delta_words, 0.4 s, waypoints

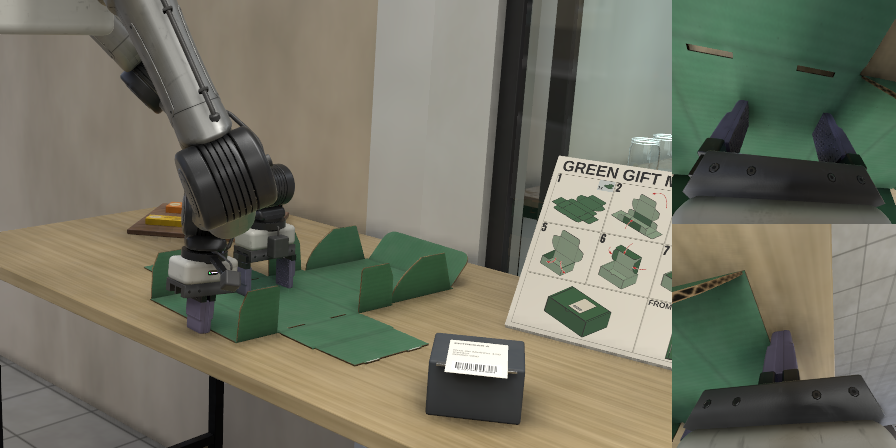R -188 520 1456, -6 100 -5, -76 -8 -65, 0. L -103 518 1668, 0 100 0, 76 0 65, 80. Base. Camera 532, 1 24 97, 100 -4 0

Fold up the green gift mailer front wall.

R right 9 up 2 away 6 tipaway 0 L left 1 down 9 near 1 tipaway 0 open 1 B500500500
